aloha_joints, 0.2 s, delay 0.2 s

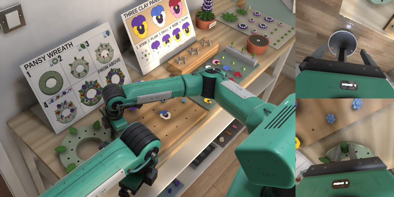R joints 64 39 -69 96 -110 95 -11, 606 -204 41, 0 1 -100, -90 44 0, 25. L joints 93 21 -78 128 -80 99 -72, 358 22 232, -1 0 -100, 0 -100 0, 110. Torso joints 580. Base. Camera 144 382 1019, 34 -60 -72, -85 -53 4
[1.617, 0.367, -1.358, 2.234, -1.389, 1.724, -1.256, 1.00, 1.112, 0.679, -1.208, 1.679, -1.916, 1.656, -0.197, 0.23, 0.580, 0.000, 0.000, 0.000]

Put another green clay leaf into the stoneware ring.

[1.617, 0.367, -1.358, 2.233, -1.389, 1.724, -1.257, 1.00, 1.113, 0.675, -1.212, 1.678, -1.921, 1.661, -0.193, 0.34, 0.580, 0.000, 0.000, 0.000]
